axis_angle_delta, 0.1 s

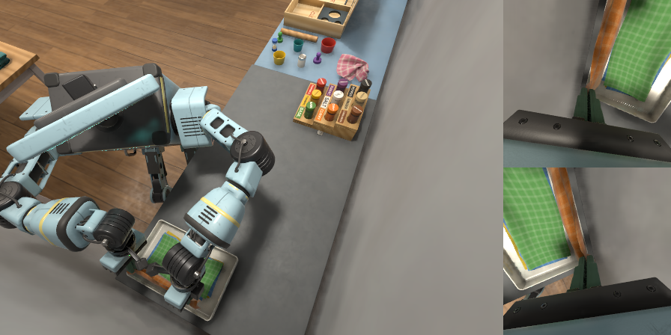R 557 39 156, 34 -20 -92, 80 -46 40, 2. L 653 210 155, 35 -20 -92, -79 46 -40, 2. Base. Camera 648 423 927, -45 0 -89, 9 100 -4

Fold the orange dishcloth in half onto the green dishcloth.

right position: -0.6 0.4 -1.4; rotation: -0.49 -0.87 0.01 1.1; gripper: 0.0
left position: -0.6 0.3 -1.5; rotation: -0.46 -0.88 0.06 0.8; gripper: 0.4
base: 0.0 0.0 0.0
